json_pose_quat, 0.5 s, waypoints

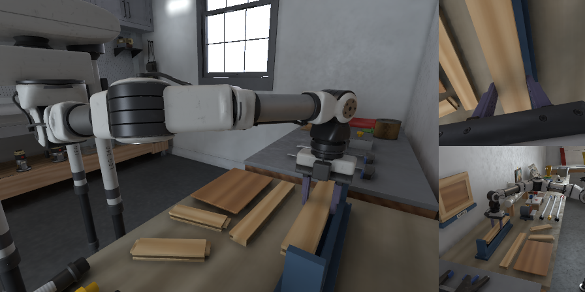R 804 288 911, 0 0 -100, 100 1 0, 50. Base. Camera 874 -207 1188, -56 78 -30, 81 58 0
{"arm": {"position": [0.804, 0.288, 0.911], "rotation": [0.001, -0.703, -0.711, -0.002], "gripper": 0.050}, "base": [0.000, 0.000, 0.000]}

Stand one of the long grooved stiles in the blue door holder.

{"arm": {"position": [0.801, 0.288, 0.862], "rotation": [0.001, -0.703, -0.712, -0.002], "gripper": 0.040}}
